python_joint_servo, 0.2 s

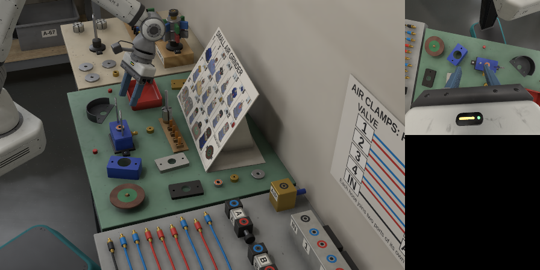R joints 43 22 108 -12 72 -24, 334 -314 209, -40 10 -91, 22 98 0, 52. Torso joints 544. Base. Camera -528 -1378 1128, 59 52 -62, 67 -74 1
arm.servo_j([0.745, 0.390, 1.877, -0.216, 1.260, -0.416])
arm.gripper.move(0.052)
torso.move(0.544)
base.move(0.000, 0.000, 0.000)

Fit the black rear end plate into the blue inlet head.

arm.servo_j([0.787, 0.454, 1.840, -0.340, 1.170, -0.630])
arm.gripper.move(0.092)
